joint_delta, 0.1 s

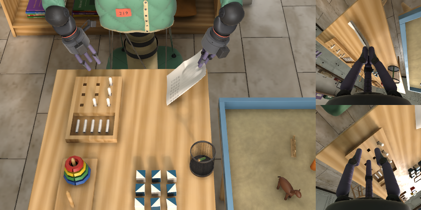R joints 4 25 27 90 0 38 -4, 525 -134 115, 0 34 -94, 0 94 34, 37. L joints 16 25 25 76 0 54 -16, 564 267 148, 0 -35 -94, 0 94 -35, 4. Torso joints 180. Camera 1702 172 1357, -62 -4 -79, -2 100 -3

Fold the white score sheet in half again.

R500500500500500500500500 L420461509528341493675496
